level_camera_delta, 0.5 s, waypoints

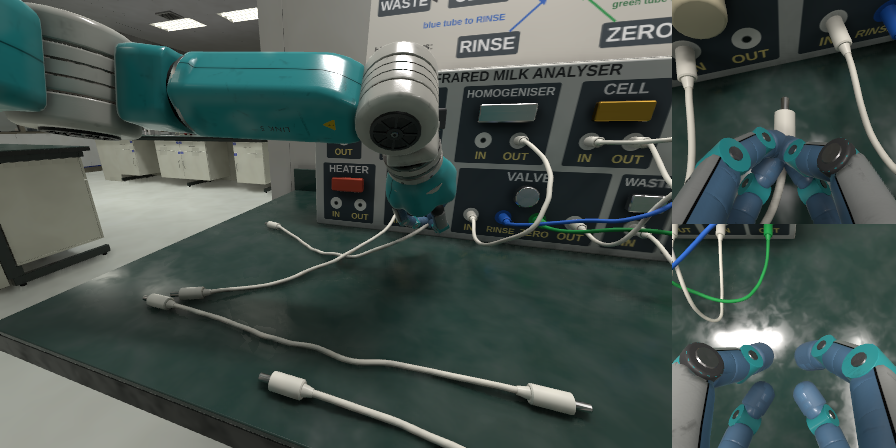R 469 -37 137, 18 82 54, 49 40 -77, 22, tips 0 -18 123, 18 0 123, 0 18 123, -18 0 123. L 138 124 392, 40 68 61, 85 -52 2, 0, tips 0 3 122, 6 0 124, 0 -9 123, -10 0 122. Base. Head 19 19. Camera 193, 0 33 95, 100 0 0

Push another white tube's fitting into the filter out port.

R500500500500500500501t500500500i500500500m500500500r500500500 L505505538502469500500t500479484i467500471m500529477r529500476
